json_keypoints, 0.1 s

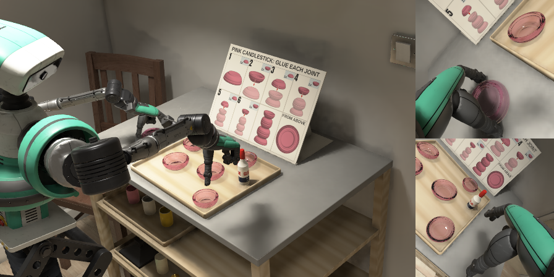R 406 -354 991, 0 0 -100, 98 21 -1, 96, tips 15 -12 123, 23 106 124, 6 106 125, -10 40 66, -21 39 59. L 542 152 859, 0 1 -100, -97 26 0, 96, tips 15 11 123, 24 -103 125, 6 -105 126, -10 -42 58, -22 -41 53. Base. Camera -416 -1325 1821, 55 67 -50, 74 -67 -9
{"right": {"points": [407.0, -353.8, 1111.3, 349.8, -366.3, 991.6, 463.2, -342.0, 991.0], "thumb": [15.0, -12.3, 123.0], "index": [23.2, 105.5, 124.3], "middle": [5.9, 106.1, 125.3], "ring": [-10.0, 40.3, 66.4], "little": [-21.4, 38.7, 59.5]}, "left": {"points": [541.4, 150.9, 978.9, 485.6, 166.8, 858.9, 597.6, 136.7, 858.9], "thumb": [14.5, 10.6, 123.5], "index": [23.6, -103.3, 125.1], "middle": [5.9, -104.9, 125.7], "ring": [-9.8, -41.8, 58.5], "little": [-22.0, -40.7, 53.1]}, "base": [0.0, 0.0, 0.000]}

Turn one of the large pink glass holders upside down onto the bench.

{"right": {"points": [433.1, -311.4, 1094.9, 377.0, -328.4, 975.2, 488.2, -295.3, 974.6], "thumb": [14.9, -11.9, 123.1], "index": [22.6, 105.6, 124.3], "middle": [5.4, 106.2, 125.3], "ring": [-10.1, 40.5, 66.4], "little": [-21.1, 38.6, 59.3]}, "left": {"points": [540.3, 151.6, 993.6, 484.5, 167.4, 873.6, 596.5, 137.3, 873.6], "thumb": [14.6, 11.5, 123.3], "index": [23.5, -105.8, 124.3], "middle": [5.8, -105.9, 125.5], "ring": [-9.8, -40.8, 63.5], "little": [-20.8, -39.3, 57.4]}, "base": [0.1, 0.0, 0.000]}
